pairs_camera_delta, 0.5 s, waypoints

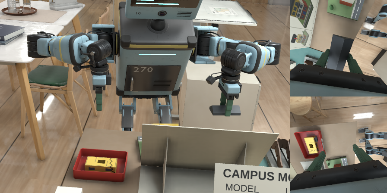R -177 20 1437, -5 90 42, -10 -43 90, 88. L 313 50 1453, -5 90 43, -11 -43 90, 55. Base. Camera 1568, 5 -90 -43

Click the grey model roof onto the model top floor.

R: position x=-4 y=-1 z=+0 rotation rx=+0.3 ry=-0.1 rz=+0.3 | L: position x=-2 y=+0 z=+0 rotation rx=-0.3 ry=+0.1 rz=+0.1 grip=-11 | base forward=+0 left=+0 turn_left=+0.0
